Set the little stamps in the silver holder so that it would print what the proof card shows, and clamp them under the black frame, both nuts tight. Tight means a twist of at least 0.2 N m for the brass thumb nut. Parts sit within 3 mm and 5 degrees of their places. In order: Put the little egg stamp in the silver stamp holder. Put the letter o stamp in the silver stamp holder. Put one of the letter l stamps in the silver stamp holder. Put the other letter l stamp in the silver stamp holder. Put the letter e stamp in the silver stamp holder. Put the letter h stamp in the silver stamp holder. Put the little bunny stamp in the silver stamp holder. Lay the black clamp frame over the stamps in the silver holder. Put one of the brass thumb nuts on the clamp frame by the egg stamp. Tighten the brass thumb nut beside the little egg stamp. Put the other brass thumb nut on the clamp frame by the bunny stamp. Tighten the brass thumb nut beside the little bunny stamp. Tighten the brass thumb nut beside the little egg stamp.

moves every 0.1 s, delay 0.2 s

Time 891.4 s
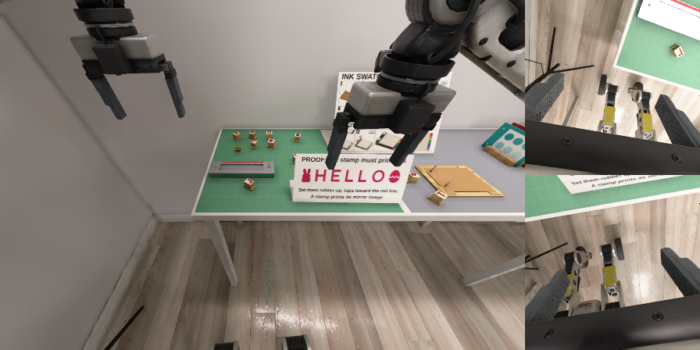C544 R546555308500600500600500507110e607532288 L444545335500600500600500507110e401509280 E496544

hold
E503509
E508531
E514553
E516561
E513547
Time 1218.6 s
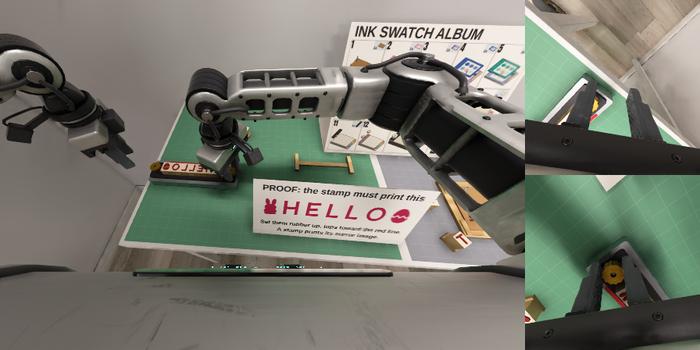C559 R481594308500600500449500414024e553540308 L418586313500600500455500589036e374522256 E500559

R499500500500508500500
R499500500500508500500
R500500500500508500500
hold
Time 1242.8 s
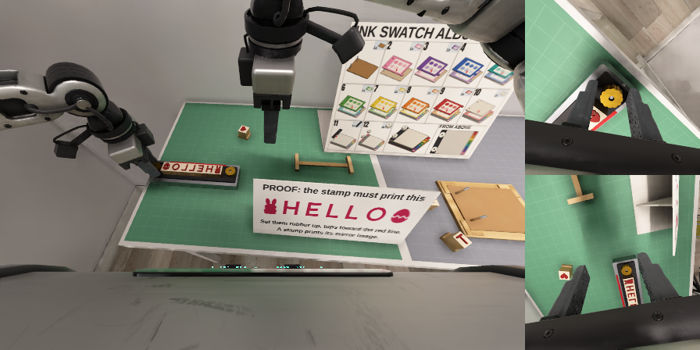C559 R504557311500600500495500400059e575515307 L430594311501600500454500589036e377523264 E500559

L499486500500501501504
L497479500500503501500
L494471499500505500506
L491467499500506500500
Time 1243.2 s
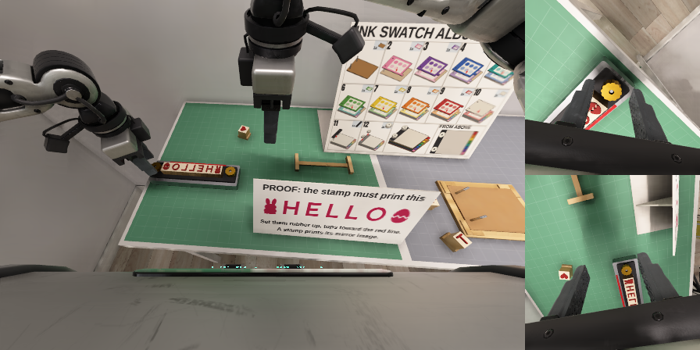C559 R504557311500600500495500400059e575515307 L429588312500600500455500589043e377522263 E500559

L490466500499506500506
L490465500499506500500
L491466500500506500504
L492470501500505500500
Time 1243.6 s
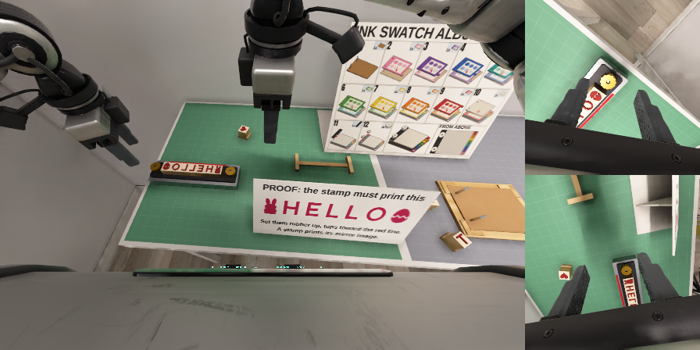C559 R504557311500600500495500400059e575515307 L426574311500600500463500593055e375519259 E500559

L494475502500504500500e501490499
L497482502500503500500e501491500
L498489501500502500500e501496501
L499495500
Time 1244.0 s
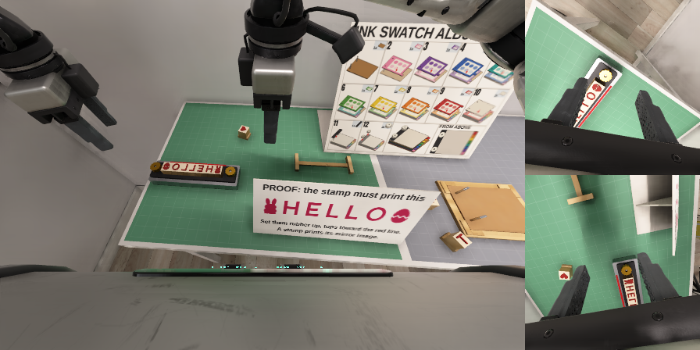C559 R504557311500600500495500400059e575515307 L423562312500600500469500595059e375516258 E500559

hold
hold
hold
hold
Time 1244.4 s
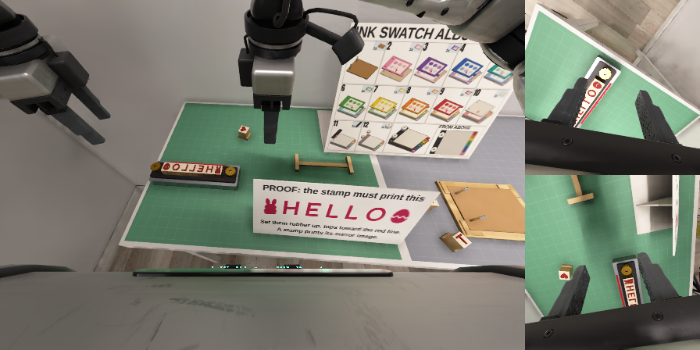C559 R504557311500600500495500400059e575515307 L422560312500600500471500596059e375516258 E500559

hold
hold
hold
hold
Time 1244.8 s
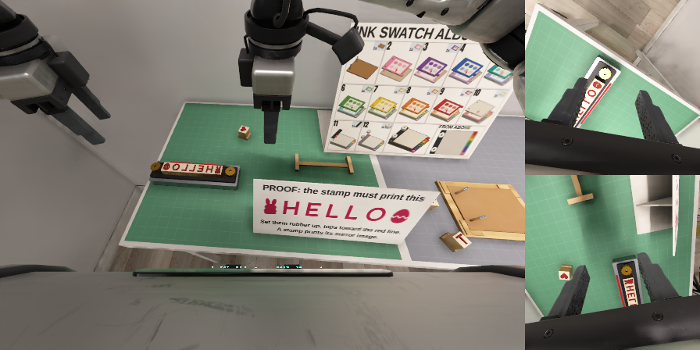C559 R504557311500600500495500400059e575515307 L422560312500600500471500596059e375516258 E500559

hold
hold
hold
hold
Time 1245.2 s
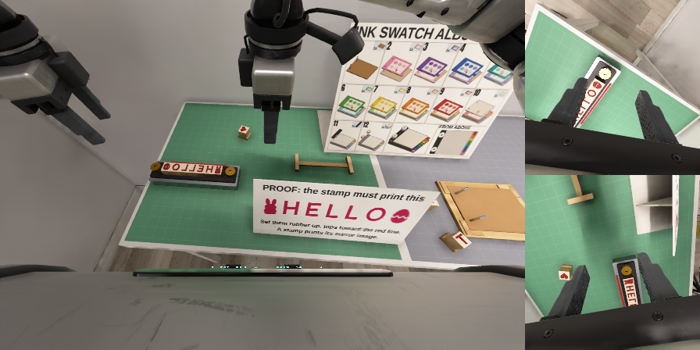C559 R504557311500600500495500400059e575515307 L422560312500600500471500596059e375516258 E500559

done
